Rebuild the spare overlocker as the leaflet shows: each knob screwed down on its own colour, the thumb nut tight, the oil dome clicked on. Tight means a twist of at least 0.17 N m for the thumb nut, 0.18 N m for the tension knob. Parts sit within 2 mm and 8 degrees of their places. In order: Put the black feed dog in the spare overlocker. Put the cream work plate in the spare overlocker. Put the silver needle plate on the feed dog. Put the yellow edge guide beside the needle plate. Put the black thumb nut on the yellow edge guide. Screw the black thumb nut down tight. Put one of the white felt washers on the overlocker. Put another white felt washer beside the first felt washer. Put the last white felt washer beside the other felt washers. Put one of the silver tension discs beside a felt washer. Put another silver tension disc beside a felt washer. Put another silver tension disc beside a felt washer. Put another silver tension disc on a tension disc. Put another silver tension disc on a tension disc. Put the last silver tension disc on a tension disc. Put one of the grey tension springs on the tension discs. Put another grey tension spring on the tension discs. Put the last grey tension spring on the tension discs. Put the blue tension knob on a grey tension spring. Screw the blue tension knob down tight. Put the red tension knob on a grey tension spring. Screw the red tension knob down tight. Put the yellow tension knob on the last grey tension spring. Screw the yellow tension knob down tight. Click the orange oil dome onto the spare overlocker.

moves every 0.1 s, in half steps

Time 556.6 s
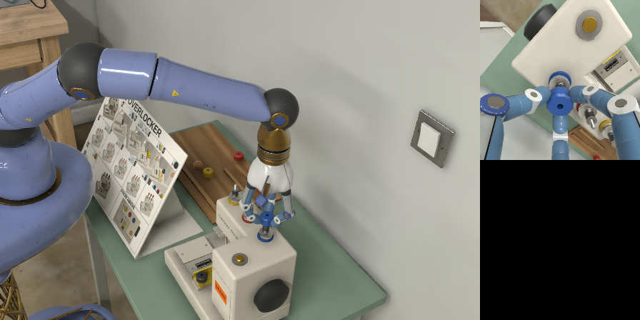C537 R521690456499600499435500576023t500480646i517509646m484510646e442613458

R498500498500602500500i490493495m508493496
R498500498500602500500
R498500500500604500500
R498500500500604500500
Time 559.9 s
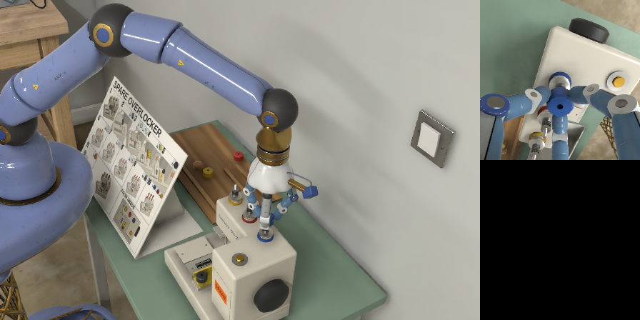C537 R522690456501600499406501466024t500480646i517510646m483510646e449608487

R500502500500416500500t500499500i501500500m499501500
R500502500500398500500t500498500i502500500m499502500
R500500498500394500500t500498500i502500500m498502500
R500500498500392500500t500494500i505503500m495503500e493498472
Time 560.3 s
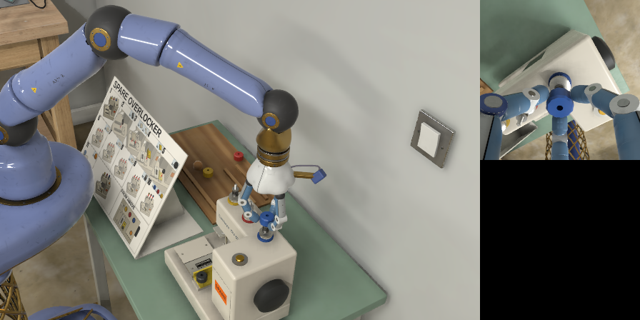C537 R522691456501600500451500413029t500477646i519511646m481511646e448608483

R500500498500394500500t500493500i506504500m494504500
R500498498500396500500i505503500
R500498502500394500500
R500498502500394500500i502501500
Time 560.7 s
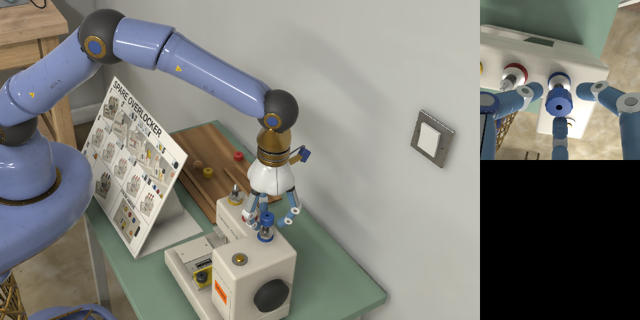C537 R522691456501600500530500405042t500471647i525514646m475515646e446607478

R500500500500396500500
R500500500500396500500m499500500
R500500502500396500500
R500500502500394502500e495506472
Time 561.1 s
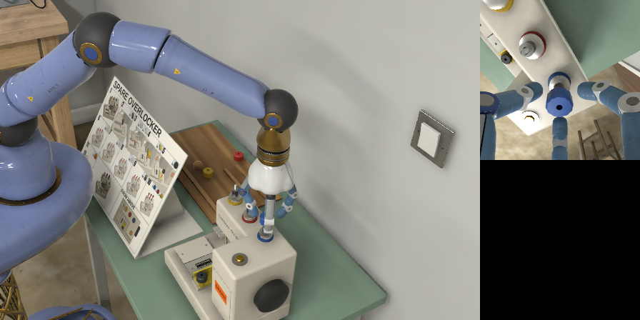C537 R522690457501600501590500456043t500470646i526515646m474515646e445607475

R500500500500394502500
R500500498500394500500
R500500500500396500500
R500500500500394500500
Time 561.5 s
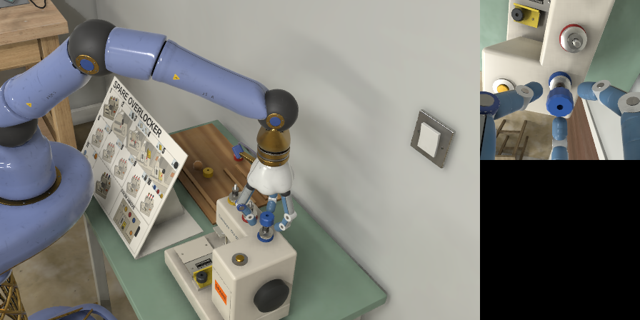C537 R522690457500600500594500534044t500470646i526515646m474515646e444608469

R500500500500394500500
R500500502500396500500
R500498502500396500500t500503500i498499500m502499500
R500498500500394500500t500503499i496498499m504498499
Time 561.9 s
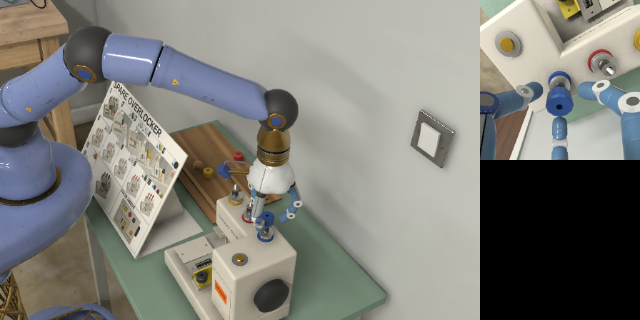C537 R521690457500600500540500592043t500471646i525515646m474515646e443609465

R500500498500394500500t500511496i486492495m514492495
R500502498500396500500t500501500i499499500m501499500e497514474
R498500500500394500500t500507498i492495497m508495497
R498500500500394500500t500495503i506502503m494504503
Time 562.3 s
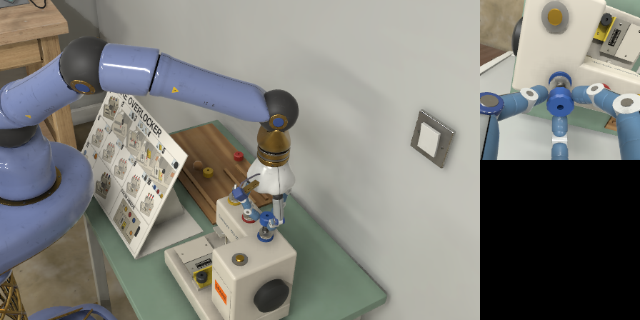C537 R521691456499600500461500592029t500477645i519511645m481511645e442612460

R500500500500402500500t500496502
R502500500500440500500i507503503
R500500500500480500500i502501500
hold
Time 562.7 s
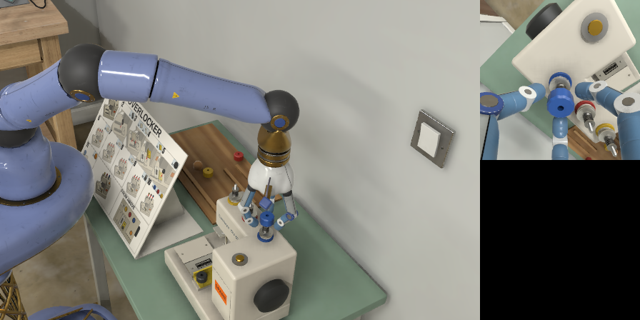C537 R521691456499600499423500564038t500473647i524513647m476514647e442613458

R500498500t500504500i496498500m503498500
Rt500506500i496498500m505497500
Rt500506500i496498500
Rt500504500i495497500m505497500
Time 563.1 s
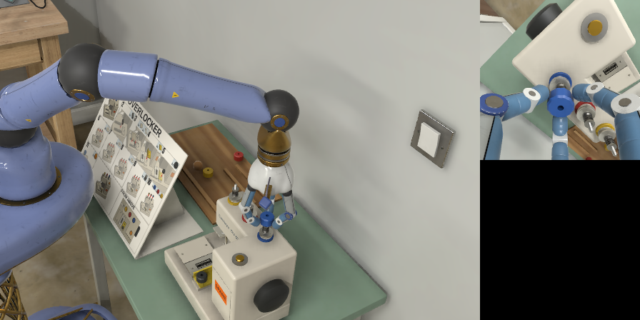C537 R521690456500600499424500564029t500479647i520511647m480512647e442613458

Rt500507497i491495496m509495496
Rt500514494i483490491m517490491
Rt500514493i483490490m517490490
Rt500512494i485491492m515491492
Rt500511495m514492493
hold
Ri484491492m515491492
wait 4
R500496502
Ri485492492m514492492
hold
hold
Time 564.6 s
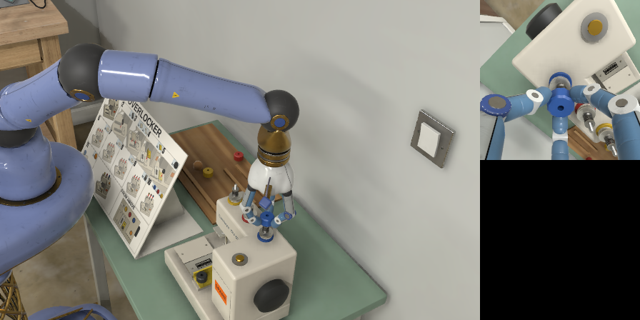C537 R521691456499600499424500565023t500481646i518510646m483510646e442613458

R500498500500544500500
R500498500500590500500
R498498502500606500500e501488516
R498498502500608500500
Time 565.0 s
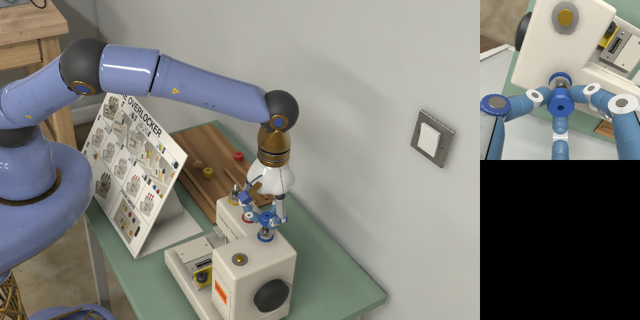C537 R521691456499600500468500595023t500481646i518510646m484510646e442612460

R498498502500608500500
R498498502500608500500
R500498502500608500500
R500498502500608500500
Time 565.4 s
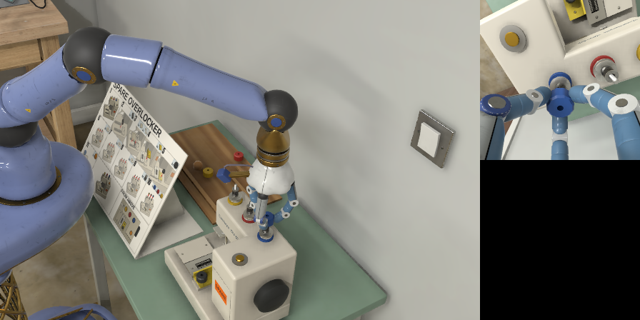C537 R521691457499600500547500588023t500481646i518509646m483509646e443609466

R500498502500608500500t500512494i484492491
R500496502500608500500e503496516
R500496500500608500500
R500496500500608500500t500514494i483491491m516491492
